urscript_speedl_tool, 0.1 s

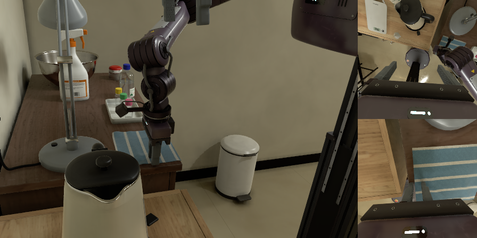R -37 434 711, -2 100 8, -32 -8 95, 21. L 14 56 569, 10 99 -5, -46 9 88, 110. Camera 453, 3 41 91, 100 -7 0

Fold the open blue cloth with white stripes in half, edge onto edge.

speedl(in_tool([0.024, -0.001, 0.029, 0.09, 0.00, 0.19]), a=5) # right
rq_move(207) # right
speedl(in_tool([0.000, 0.000, 0.000, 0.00, 0.00, 0.00]), a=5) # left
rq_move(0) # left
